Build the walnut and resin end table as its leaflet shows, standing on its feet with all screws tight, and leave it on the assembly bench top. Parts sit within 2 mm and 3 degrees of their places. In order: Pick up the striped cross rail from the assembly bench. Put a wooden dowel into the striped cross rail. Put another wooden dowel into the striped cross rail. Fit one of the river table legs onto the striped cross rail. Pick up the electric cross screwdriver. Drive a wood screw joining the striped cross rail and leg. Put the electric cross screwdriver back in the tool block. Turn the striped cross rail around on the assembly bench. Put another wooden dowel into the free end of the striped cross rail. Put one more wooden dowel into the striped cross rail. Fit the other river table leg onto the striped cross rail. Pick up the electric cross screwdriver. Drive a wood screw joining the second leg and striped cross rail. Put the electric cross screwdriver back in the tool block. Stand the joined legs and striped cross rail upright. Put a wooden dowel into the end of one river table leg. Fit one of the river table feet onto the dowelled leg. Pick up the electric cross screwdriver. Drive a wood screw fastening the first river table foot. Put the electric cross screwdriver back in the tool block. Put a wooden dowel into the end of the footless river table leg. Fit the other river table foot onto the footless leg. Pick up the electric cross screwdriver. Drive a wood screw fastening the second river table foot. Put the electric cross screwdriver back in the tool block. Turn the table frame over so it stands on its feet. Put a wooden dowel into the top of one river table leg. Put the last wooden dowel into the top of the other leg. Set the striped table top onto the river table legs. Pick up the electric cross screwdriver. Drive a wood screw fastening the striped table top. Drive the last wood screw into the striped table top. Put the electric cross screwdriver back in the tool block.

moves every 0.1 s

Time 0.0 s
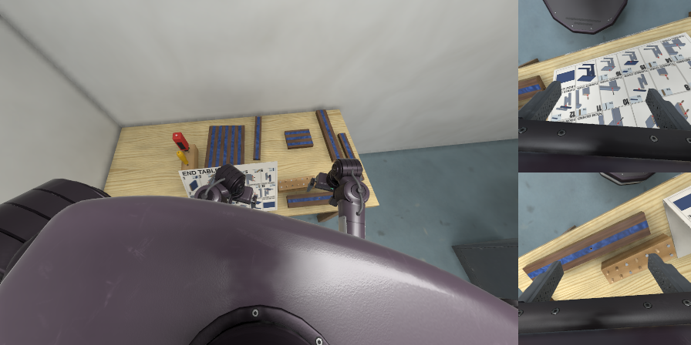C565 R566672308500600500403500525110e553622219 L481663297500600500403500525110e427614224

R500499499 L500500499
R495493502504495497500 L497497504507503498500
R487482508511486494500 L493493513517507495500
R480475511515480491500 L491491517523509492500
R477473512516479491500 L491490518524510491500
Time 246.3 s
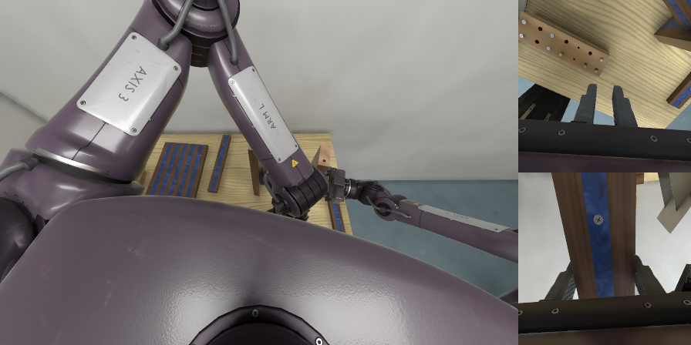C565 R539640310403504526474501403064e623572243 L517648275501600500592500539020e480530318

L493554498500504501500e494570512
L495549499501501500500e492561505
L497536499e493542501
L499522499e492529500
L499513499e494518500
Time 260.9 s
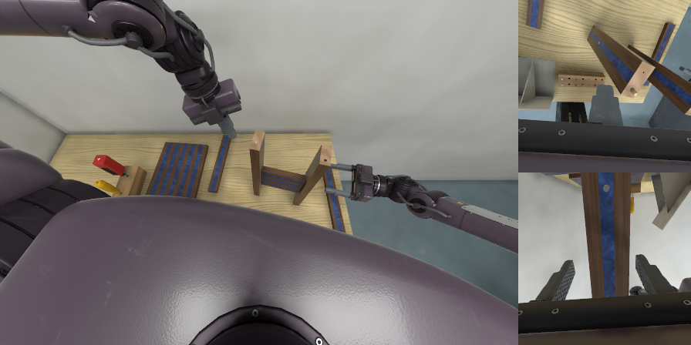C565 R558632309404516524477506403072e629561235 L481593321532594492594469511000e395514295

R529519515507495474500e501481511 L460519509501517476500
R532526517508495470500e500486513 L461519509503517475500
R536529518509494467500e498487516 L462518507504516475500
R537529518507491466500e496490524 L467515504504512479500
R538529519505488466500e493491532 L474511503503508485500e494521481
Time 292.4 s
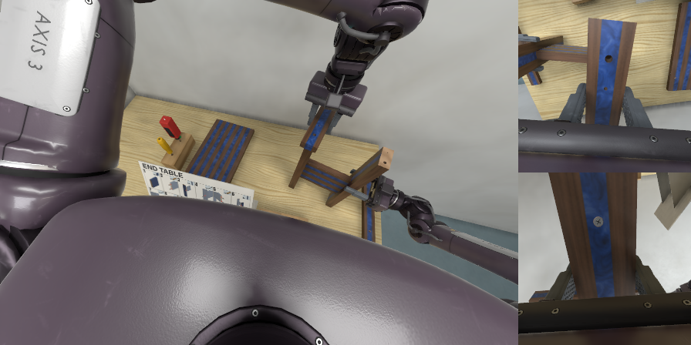C565 R578640310412500548452500412064e625572229 L541594329500600500413500549043e469507312

L500500498
L500500499
L500500500
hold
L499500500
L498500500
hold
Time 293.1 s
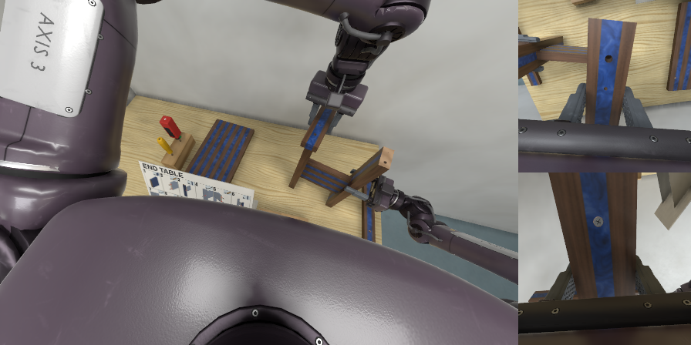C565 R578640310412500548452500412064e625572229 L542594329500600499413500549043e469507311

L497502499
L497504499
L498505499
hold
hold
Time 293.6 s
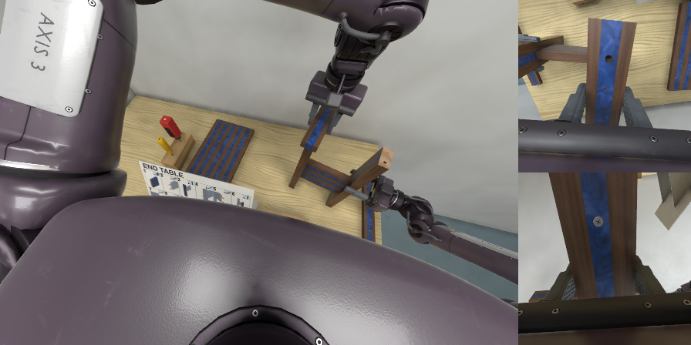C565 R578640310412500548452500412064e625572230 L542594329500600499413500549043e469508312

L498494500
L495485501
L487481506e490489497
L477486510501501499500e483491500
L473492512e479495503
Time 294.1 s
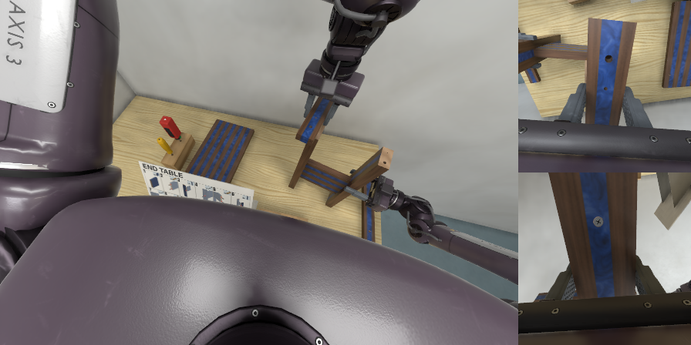C565 R578640310412500548452500412064e625572229 L536588332500600500413500550043e464504311

L474496512500500499500e481498503
L479497510500500499500
L485497506
L492497502
hold
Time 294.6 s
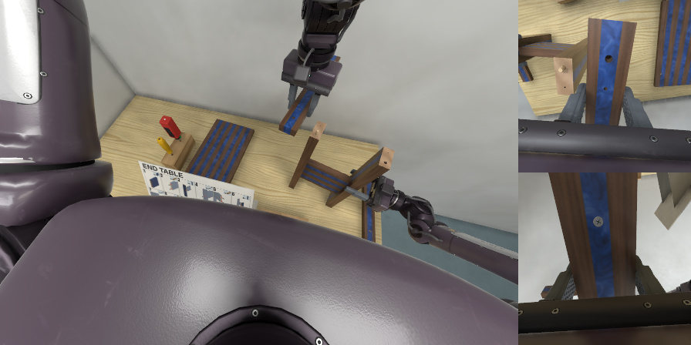C565 R578640309412500548452500412064e625572229 L527587337501600499413501550043e456503312

L498499499
hold
hold
hold
L505500495
L513500491
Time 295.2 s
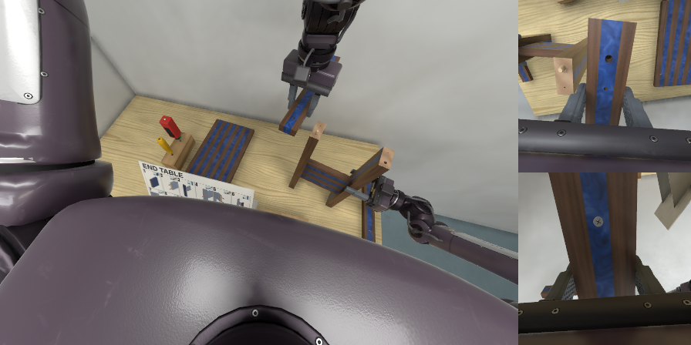C565 R578640309412500548452500412064e625572229 L528587336501600499413501550043e457503312

L518501489
L519501488501499500500
L518501488
L516501490
L512501492
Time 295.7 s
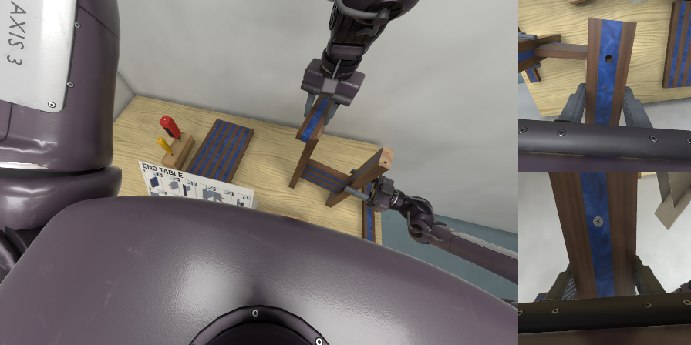C565 R578640310412500548452500412064e625572229 L539589331500600500413500549043e466505311

L509501493
L504503496501499500500e510501497
L500505498e507501499
L498504499e504503501
L498503499e503504501
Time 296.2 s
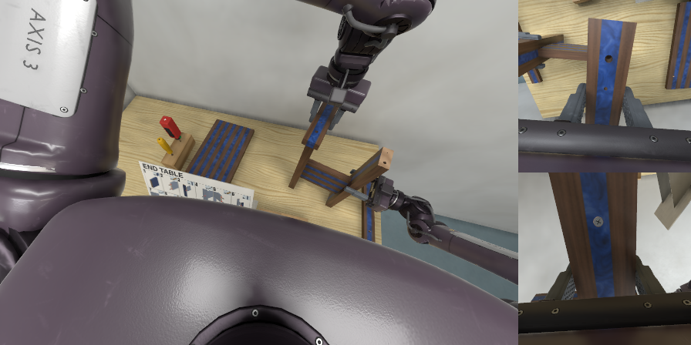C565 R578640310412500548452500412064e625572229 L542591330500600500413500549043e469506310

L498503499e503503501
L498503499e503503501
L498503499e503503501
L498503499e503503501
L498504499e503503501
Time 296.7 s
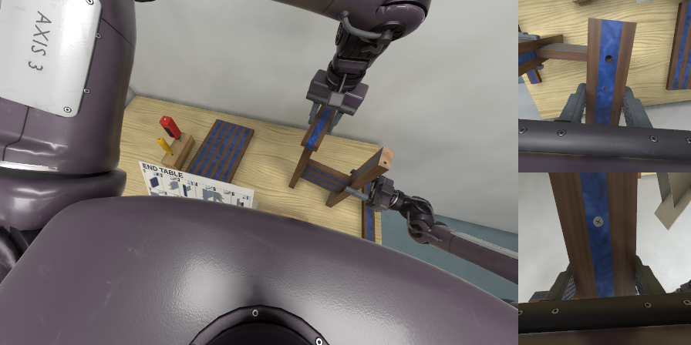C565 R578640310412500548452500412064e625572229 L542593330500600500413500549043e469507311

L498506499
hold
hold
hold
L498495499
